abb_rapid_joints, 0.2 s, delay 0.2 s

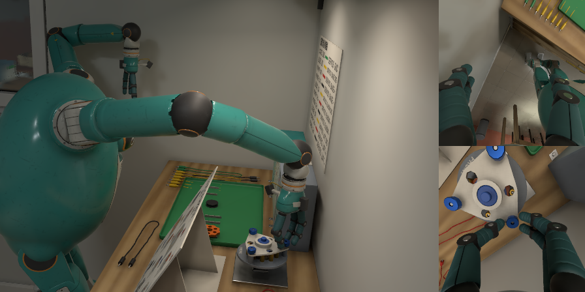R joints 109 81 -119 79 -64 65 165, 504 -465 102, 0 0 -100, 90 43 0, 24, tips 0 -21 146, 12 20 147, -12 20 147. L joints 89 123 -51 132 -55 97 -53, 253 375 299, 0 0 -100, 0 -100 0, 126, tips 0 75 145, 12 -74 147, -12 -74 147. Torso joints 467. Base. Camera -59 -1386 691, 35 88 -31, 94 -34 7
T_ROB_R: MoveAbsJ [109.2,80.6,-118.6,79.0,-64.3,65.3,164.6], vmax, fine, tool0;
T_ROB_R: g_MoveTo 23.8;
T_ROB_R: Set_thumb [0.0,-21.0,146.0];
T_ROB_R: Set_index [11.5,19.8,146.8];
T_ROB_R: Set_middle [-11.5,20.0,147.0];
T_ROB_L: MoveAbsJ [88.8,122.7,-51.2,132.2,-55.4,96.8,-52.6], vmax, fine, tool0;
T_ROB_L: g_MoveTo 126.1;
T_ROB_L: Set_thumb [0.0,75.1,145.4];
T_ROB_L: Set_index [11.5,-74.0,146.6];
T_ROB_L: Set_middle [-11.5,-74.0,146.6];
Set_torso [467.4];
Set_base [0.0,0.0,0.0];

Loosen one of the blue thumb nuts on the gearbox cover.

T_ROB_R: MoveAbsJ [108.9,80.6,-118.2,79.0,-64.4,65.4,162.0], vmax, fine, tool0;
T_ROB_R: g_MoveTo 0.0;
T_ROB_R: Set_thumb [0.0,-16.6,145.2];
T_ROB_R: Set_index [11.5,10.9,146.0];
T_ROB_R: Set_middle [-11.5,11.1,146.1];
Set_base [-0.2,0.1,0.0];
